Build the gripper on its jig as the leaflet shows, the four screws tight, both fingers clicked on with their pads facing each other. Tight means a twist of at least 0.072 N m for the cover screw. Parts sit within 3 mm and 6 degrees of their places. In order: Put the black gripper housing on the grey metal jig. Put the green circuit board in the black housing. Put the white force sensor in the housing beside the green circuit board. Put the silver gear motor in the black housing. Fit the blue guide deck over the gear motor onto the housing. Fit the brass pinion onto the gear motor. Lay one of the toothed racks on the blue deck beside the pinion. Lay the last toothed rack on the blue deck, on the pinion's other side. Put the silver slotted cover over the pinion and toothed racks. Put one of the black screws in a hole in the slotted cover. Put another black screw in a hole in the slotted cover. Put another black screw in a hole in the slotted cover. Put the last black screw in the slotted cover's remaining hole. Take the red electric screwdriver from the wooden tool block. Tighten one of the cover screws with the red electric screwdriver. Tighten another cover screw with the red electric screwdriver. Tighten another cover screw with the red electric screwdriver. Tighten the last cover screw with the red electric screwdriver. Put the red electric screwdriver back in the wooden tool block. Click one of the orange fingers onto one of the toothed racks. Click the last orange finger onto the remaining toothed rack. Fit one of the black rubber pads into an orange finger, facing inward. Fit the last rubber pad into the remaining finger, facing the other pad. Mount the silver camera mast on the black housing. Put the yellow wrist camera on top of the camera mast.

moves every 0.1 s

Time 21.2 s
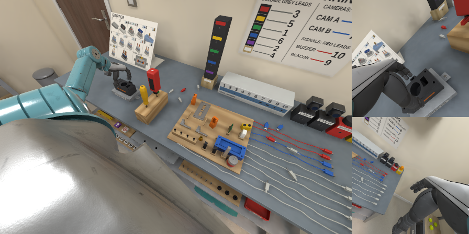C552 R638538210500600500570500571096t515488623i521606624m504606625e599531138 L426618407497600502447500415068t515495625i521412625m504412626e415579317 E545552

L502478499499505500500t500492500i500509500m500509500
L503466498499508500500t500489500i500512500m500512500
L505459497500509500500t500490500i500512500m500512500
L511454495500510500500t500490500i500512500m500513500
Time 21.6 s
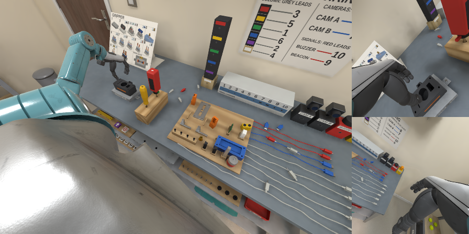C552 R638538210500600500570500571096t515488623i521606624m504606625e599531138 L428603406498600502438500422044t515484625i521425626m504425626e413574320 E545552

L516451492500511500500t500490500i500512500m500513500
L523453488499512499500t500490500i500506500m500506500
L529458485499512499500i500503500m500502499
L534464483499512500500t500494499i500506499m500504499
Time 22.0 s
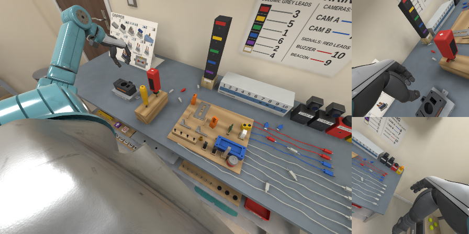C552 R638538210500600500570500571096t515488623i521606624m504606625e599531138 L438584401498600502425500434025t515474625i521434626m504434625e411568323 E545552

L539470480500512500500t500498500i500502500m500502500
L543476478500512499500t500496499i500502499m500501499
L545483476499512499500t501489497i500506498m500503499
L547488476499512499500t500498500i500501500m500501500
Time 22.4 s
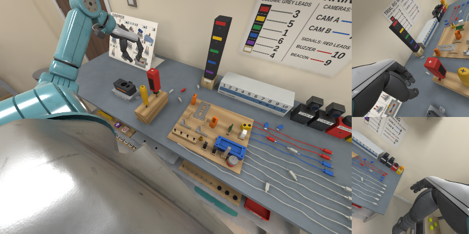C552 R638538210500600500570500571096t515488623i521606624m504606625e599531138 L457575392498600502415499448013t516466623i521440624m504437625e413565326 E545552

L548493476499512499500t500495499i500503500m500503500
L549496475499512499500t499505502i500496502m500498501
L549499475499512499500i500497501
L549501475499512499500t500504501
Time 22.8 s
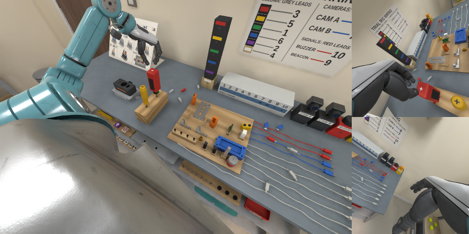C552 R638538210500600500570500571096t515488623i521606624m504606625e599531138 L477573381498600502407499464018t515469625i521437626m504436625e415564329 E545552

L549501475499512499500
L549502475500512498500
L549503475500512498500
L549504475499512499500
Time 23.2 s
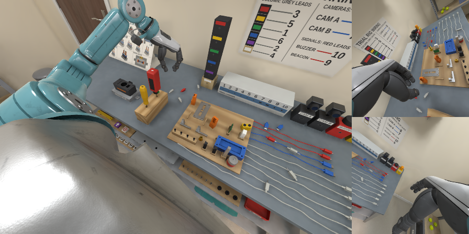C552 R638538210500600500570500571096t515488623i521606624m504606625e599531138 L497574371499600502402499480019t515470625i521436626m504436626e420561334 E545552

L550505476499512499500
L550506476500512499500
L550508475500512499500
L549509475499512499500
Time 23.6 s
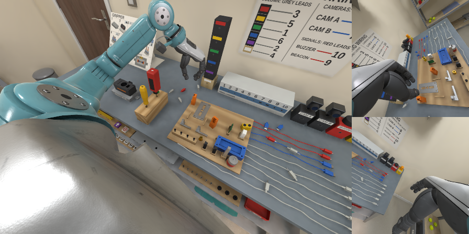C552 R638538210500600500570500571096t515488623i521606624m504606625e599531138 L518577360499600501400499498019t515470625i521436626m504436626e435564340 E545552

L548511475499511499500
L547513476500511499500
L546515476500512499500
L545518476500512499500
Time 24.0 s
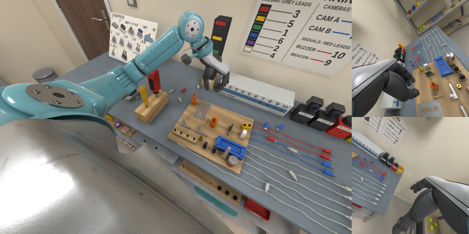C552 R638538210500600500570500571096t515488623i521606624m504606625e599531138 L538583350499600500401499515020t515470625i521436626m504436626e453570341 E545552

L544521477500512499500
L542526478500512499500
L539531480500512499500
L534536482500511500500
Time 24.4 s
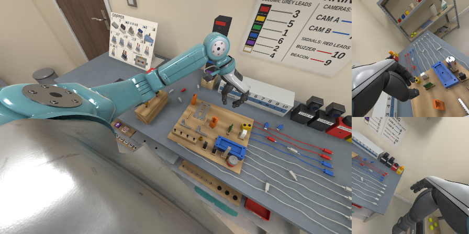C552 R638538210500600500570500571096t515488623i521606624m504606625e599531138 L553593342500600500405500530020t515470625i521436626m504436626e469574338 E545552

L528539485500511500500
L520538489500510499500
L513536493500508499500
L508531496500507500500
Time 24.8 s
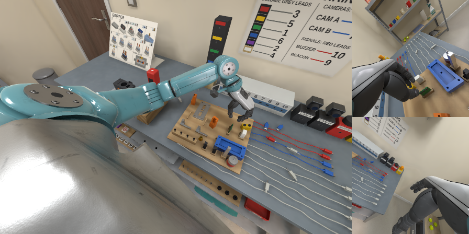C552 R638538210500600500570500571096t515488623i521606624m504606625e599531138 L563609337500600500410500544020t515470625i521436626m504436626e476579333 E545552

L504526498500506500500
L503518499
L501512499
L501506499
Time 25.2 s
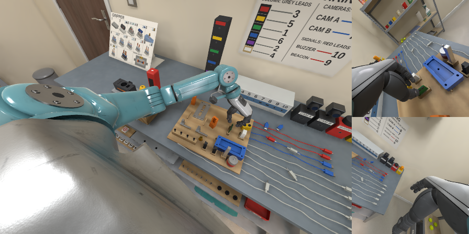C552 R638538210500600500570500571096t515488623i521606624m504606625e599531138 L564617336500600500413500548020t515470625i521436626m504436626e478581331 E545552

L500503500
L500501500500501500500
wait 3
L500500500
hold
hold
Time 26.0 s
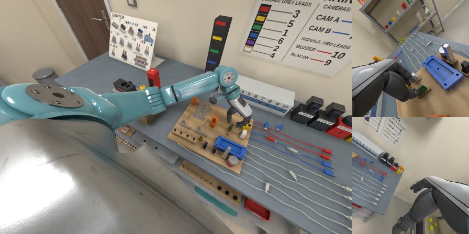C552 R638538210500600500570500571096t515488623i521606624m504606625e599531138 L564618336500600500413500549020t515470625i521436626m504436626e478581331 E545552

L501506500501499501500
L501511499501499502500
L501514499501500502500
L501515500
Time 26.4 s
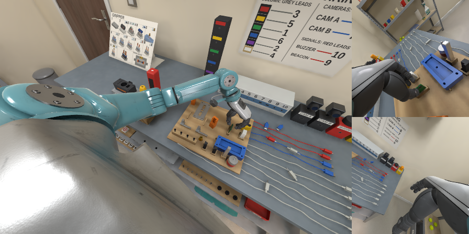C552 R638538210500600500570500571096t515488623i521606624m504606625e599531138 L565622336498600501413498549020t515470625i521436626m504436626e479582330 E545552

L500513500
L500509500
L500504500
hold
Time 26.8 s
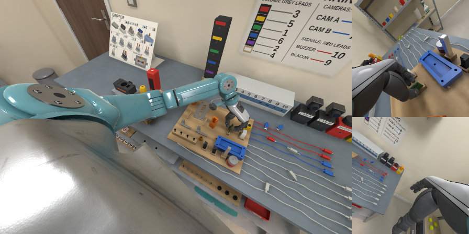C552 R638538210500600500570500571096t515488623i521606624m504606625e599531138 L565626336498600501413497549020t515470625i521436626m504436626e479583329 E545552

L500500500
hold
Lt500496500i500504500m500503500
Lt500494500i500506500m500506500
Lt500494500i500506500
Lt500495500i500507500m500506500
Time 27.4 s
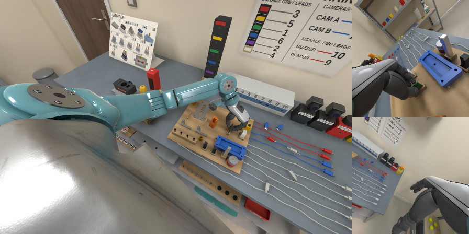C552 R638538210500600500570500571096t515488623i521606624m504606625e599531138 L565626336498600501413497549010t515466625i521441626m504441626e479583329 E545552

Lt500495500i500507500m500506500
Lt500495500i500507500m500506500
Lt500500499i500503499m500506500
L500499500t500495498i500505498m500501499
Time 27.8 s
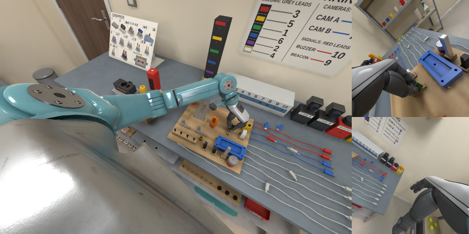C552 R638538210500600500570500571096t515488623i521606624m504606625e599531138 L565626336498600501413497549003t515464625i521447626m504446626e479583329 E545552

L500496500t501490496i500506497m500501498
L500488500t501486496i500504498
L500481501i500503498
L499476502t501488496i500503498
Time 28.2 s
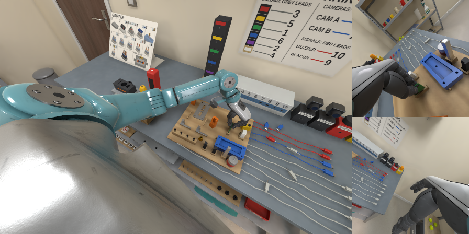C552 R638538210500600500570500571096t515488623i521606624m504606625e599531138 L565621336498600501413497549002t515464625i521449626m504446625e479581330 E545552

L498474502500499501500i500503498
L497473503500492501500
L497471504500485500500
L494472506500482499500
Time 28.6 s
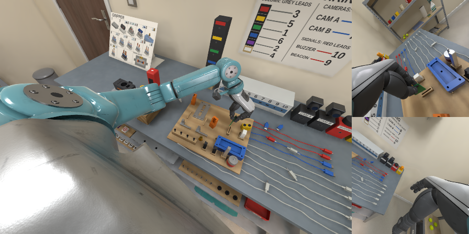C552 R638538210500600500570500571096t515488623i521606624m504606625e599531138 L564610337497600501408497539002t514464624i522449626m504445625e477579333 E545552

L492473508500481500500
L491475510499480500500
L490475512499480500500
L488477513500480500500t503489497i499503498m501503499
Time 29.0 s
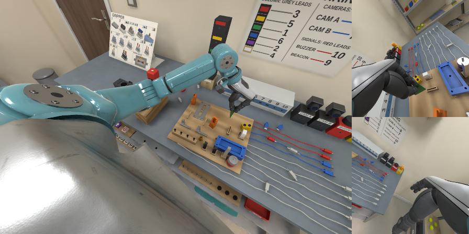C552 R638538210500600500570500571096t515488623i521606624m504606625e599531138 L560600341498600500401498514002t514464624i522449626m504445625e473577335 E545552

L487478514500480500500
L486480516500481500500
L485482517500481500500
L484483518500480500500
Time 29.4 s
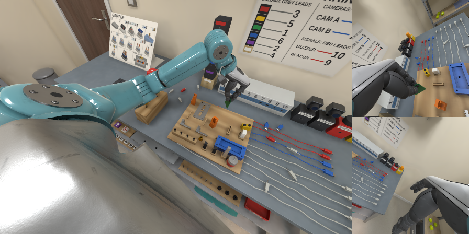C552 R638538210500600500570500571096t515488623i521606624m504606625e599531138 L554590348498600499402498482002t515464625i521449626m505445625e468575338 E545552

L484484518500480500500
L483485519501481500500
L483487520501481500500
L482489520500480500500
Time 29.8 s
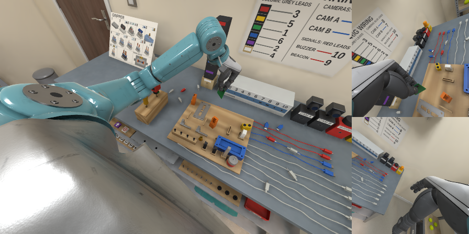C552 R638538210500600500570500571096t515488623i521606624m504606625e599531138 L547583356499600499411498455002t515464625i521449626m505445625e464573339 E545552

L481489520500480500500
L481490520500481500500
L481491520501481500500
L480492520501480500500
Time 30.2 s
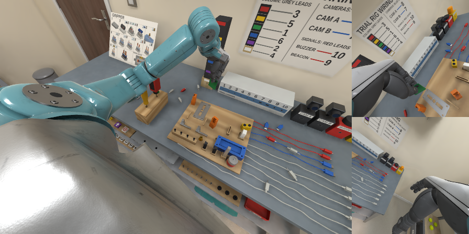C552 R638538210500600500570500571096t515488623i521606624m504606625e599531138 L539579364499600499428499431002t515464625i521449626m505445625e461571341 E545552

L479492520500480500500
L479493519500480500500
L479494519501481500500t504488497i500503498
L479494519501481500500
